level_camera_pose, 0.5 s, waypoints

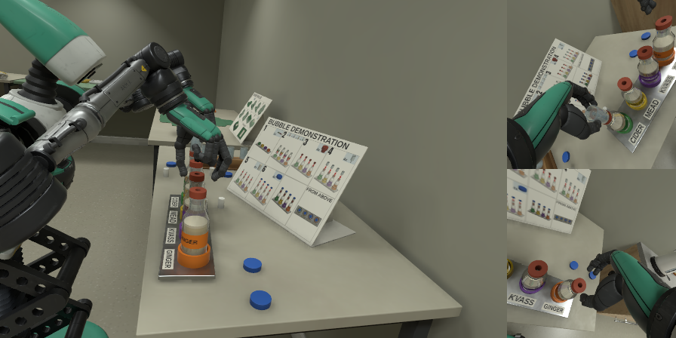R -83 214 623, 0 100 0, 100 0 5, 47, tips 15 15 124, 24 78 125, 6 78 125, -10 40 66, -21 39 59. L -137 211 921, 1 100 2, -96 0 28, 26, tips 15 -25 124, 23 -66 125, 6 -66 125, -10 -43 56, -22 -42 51. Base. Camera 1231, 4 30 95, 99 -12 0
R479553406500600500600500505047t500500500i500500500m500500500r500500500l500500500 L466553480501600502404500528026t500500500i500500500m500500500r500500500l500500500 B500500500

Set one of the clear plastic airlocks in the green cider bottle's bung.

R479553406500600500600500505048t500499500i500501500m500501500l500500499 Lt500501500i500499500m500499500
